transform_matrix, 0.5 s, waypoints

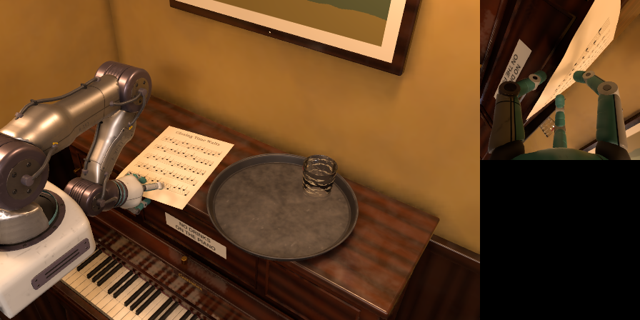R 383 54 1131, 81 13 -58, 57 11 82, 43, tips 0 -29 123, 24 14 123, -25 14 123. Camera -166 -610 1892, 63 46 -63, 59 -81 1
matrix: -0.169 0.566 0.807 0.383 0.985 0.109 0.130 0.054 -0.014 0.817 -0.577 1.131; gripper: 0.043; thumb: 0.000 -0.029 0.123; index: 0.024 0.014 0.123; middle: -0.025 0.014 0.123

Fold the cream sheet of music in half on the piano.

matrix: -0.168 0.548 0.820 0.382 0.986 0.105 0.133 0.054 -0.013 0.830 -0.557 1.131; gripper: 0.034; index: 0.015 0.009 0.125; middle: -0.016 0.009 0.125
